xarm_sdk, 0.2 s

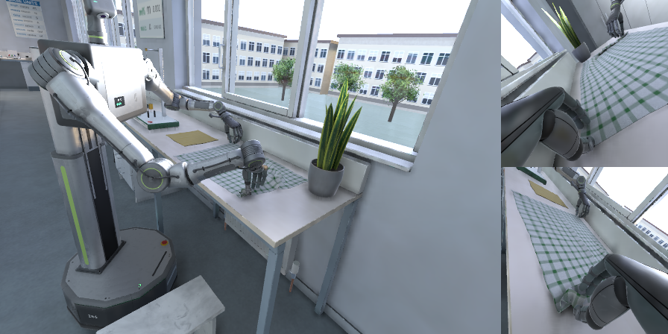R 701 -119 889, 1 10 -99, 9 99 10, 28, tips 18 32 148, 25 78 149, 5 78 149, -15 79 145, -32 81 130. L 536 525 873, 17 -12 -98, -80 56 -20, 24, tips 18 -35 148, 25 -77 149, 5 -77 149, -15 -77 145, -32 -80 130. Camera 738 -1000 1380, -4 91 -41, 99 8 9
right.set_servo_cartesian([701.5, -118.8, 888.6, 174.1, -0.2, 174.9])
right.set_gripper_position(210)
right.move_thumb(17.6, 32.4, 148.2)
right.move_index(24.9, 78.4, 149.3)
right.move_middle(4.7, 78.4, 148.8)
right.move_ring(-15.0, 79.0, 144.9)
right.move_little(-32.3, 81.1, 129.6)
left.set_servo_cartesian([535.6, 525.1, 873.1, -168.2, 0.0, -125.0])
left.set_gripper_position(179)
left.move_thumb(17.8, -34.8, 148.3)
left.move_index(25.1, -76.5, 149.2)
left.move_middle(5.2, -77.0, 148.8)
left.move_ring(-14.9, -77.1, 144.8)
left.move_little(-32.5, -79.6, 130.2)

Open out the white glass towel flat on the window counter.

right.set_servo_cartesian([701.9, -118.6, 876.1, 174.1, -0.2, 174.8])
right.move_thumb(17.9, 32.2, 148.2)
right.move_middle(4.8, 78.5, 148.8)
right.move_ring(-15.0, 79.1, 144.9)
right.move_little(-32.2, 81.3, 129.6)
left.set_servo_cartesian([535.8, 525.3, 871.8, -168.1, 0.0, -125.0])
left.set_gripper_position(192)
left.move_thumb(17.0, -32.5, 147.9)
left.move_little(-33.2, -79.1, 130.0)
